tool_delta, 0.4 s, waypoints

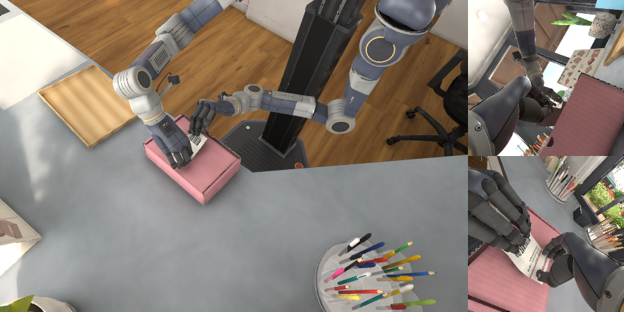R -82 712 422, 1 100 -1, 77 -1 -64, 35, tips 15 21 124, 21 71 125, 4 72 125, -13 73 122, -28 74 109. L -43 692 491, -50 39 -77, 62 78 -1, 0, tips 16 -39 124, 21 -49 125, 4 -46 125, -12 -47 122, -27 -49 110. Base. Camera 1554, 10 86 51, 99 -11 0

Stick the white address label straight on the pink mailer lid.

R500499507500500500479t500507499i500498499m500498500r500501500l500500500 L500500500t502492497i500504499m500502499r500499500l500499500 B500500500
